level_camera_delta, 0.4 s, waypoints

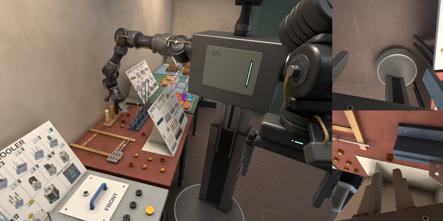R -243 616 1128, 51 74 -44, 17 42 89, 17. L 215 282 260, 0 100 0, -83 0 56, 110. Camera 747, 2 47 88, 100 -3 0

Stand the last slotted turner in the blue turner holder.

R482537403466460565500 L500500500
